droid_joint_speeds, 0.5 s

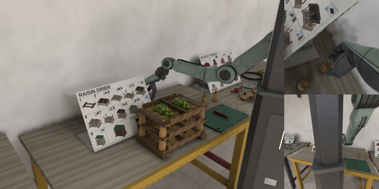R joints -81 37 57 12 -59 -20, 141 729 92, 0 0 -100, -14 99 0, 38, tips 20 28 148, 31 85 150, 8 85 150, -13 49 80. Torso joints 679. Base. Camera -1239 168 782, 84 36 -41, 40 -92 1

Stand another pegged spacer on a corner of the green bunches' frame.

[0.00, 0.03, -0.29, 0.04, 0.26, -0.07, 0.67, 0.000, 0.000, 0.000, 0.000, 0.000, 0.000, 0.000, 0.000, 0.000, 0.000, 0.000, 0.000, 0.000, 0.000, 0.000, 0.000]
